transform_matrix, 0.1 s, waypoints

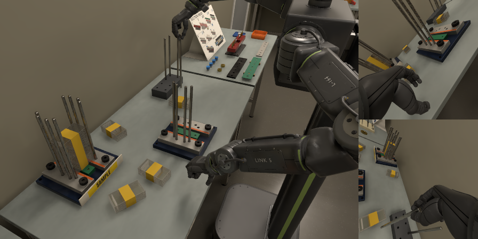R 552 -100 325, 0 0 -100, 80 60 0, 1, tips 13 30 104, 20 44 106, 5 42 106, -8 36 48, -18 35 44. L 248 399 73, 0 0 -100, -96 27 0, 43, tips 13 -11 104, 20 -67 105, 5 -67 105, -8 -34 55, -18 -33 50. Base. Camera 103 882 691, 33 -72 -61, -91 -42 1
right matrix: -0.599 0.801 0.000 0.552 0.801 0.599 -0.001 -0.100 -0.001 0.000 -1.000 0.325; gripper: 0.001; thumb: 0.013 0.030 0.104; index: 0.020 0.044 0.106; middle: 0.005 0.042 0.106; ring: -0.008 0.036 0.048; little: -0.018 0.035 0.044
left matrix: -0.273 -0.962 0.004 0.248 -0.962 0.273 -0.002 0.399 0.001 -0.004 -1.000 0.073; gripper: 0.043; thumb: 0.013 -0.011 0.104; index: 0.020 -0.067 0.105; middle: 0.005 -0.067 0.105; ring: -0.008 -0.034 0.055; little: -0.018 -0.033 0.050
base: 0.000 0.000 0.000

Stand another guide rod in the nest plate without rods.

right matrix: -0.637 0.771 -0.006 0.509 0.771 0.637 0.007 -0.054 0.009 0.000 -1.000 0.325; gripper: 0.000; thumb: 0.014 0.038 0.102; index: 0.019 0.039 0.105; middle: 0.005 0.040 0.105; ring: -0.008 0.035 0.049; little: -0.017 0.034 0.044
left matrix: -0.273 -0.962 0.004 0.248 -0.962 0.273 -0.002 0.400 0.001 -0.004 -1.000 0.073; gripper: 0.042; ring: -0.008 -0.034 0.054; little: -0.018 -0.033 0.049
